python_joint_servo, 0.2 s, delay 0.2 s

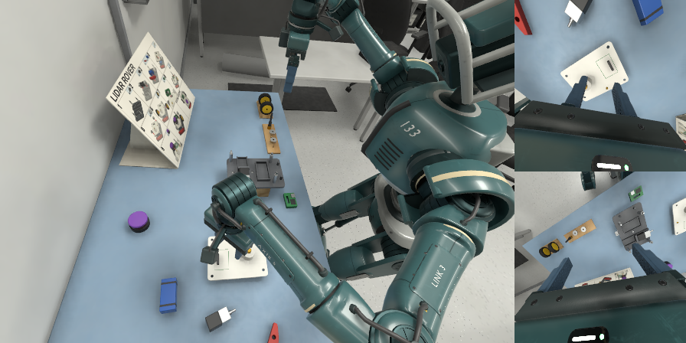R joints 122 31 -88 96 -60 105 -111, 402 -110 333, 0 0 -100, 0 100 0, 110. L joints 89 59 -85 99 90 -94 -78, 469 304 116, 0 -1 -100, 88 -48 0, 46. Torso joints 380. Base. Camera 436 550 675, 0 -66 -75, -98 -14 12
right.servo_j([2.130, 0.544, -1.530, 1.667, -1.048, 1.836, -1.935])
right.gripper.move(0.110)
left.servo_j([1.555, 1.025, -1.491, 1.729, 1.578, -1.634, -1.369])
left.gripper.move(0.046)
torso.move(0.380)
base.move(0.000, 0.000, 0.000)

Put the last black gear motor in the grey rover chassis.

right.servo_j([2.131, 0.542, -1.530, 1.666, -1.047, 1.838, -1.935])
left.servo_j([1.509, 1.184, -1.533, 1.623, 1.548, -1.552, -1.934])
